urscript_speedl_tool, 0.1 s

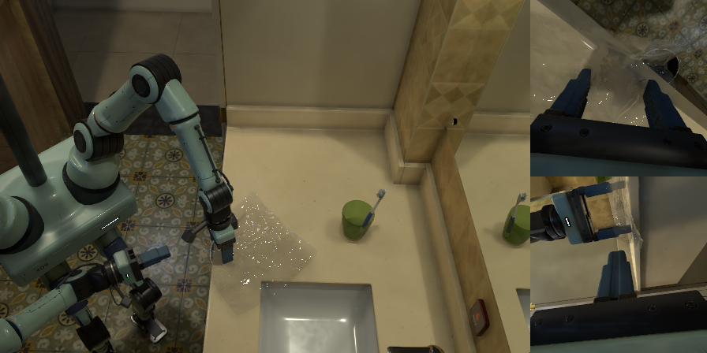R -254 1149 699, 90 0 44, 0 100 0, 0. L -108 1164 726, 0 100 0, -45 0 89, 70. Camera 1961, 1 77 64, 100 -1 0

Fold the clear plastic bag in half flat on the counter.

speedl(in_tool([0.000, 0.000, 0.000, 0.00, 0.00, 0.00]), a=5) # right
rq_move(254) # right
speedl(in_tool([-0.010, 0.002, -0.144, 0.00, 0.00, 0.00]), a=5) # left
rq_move(65) # left
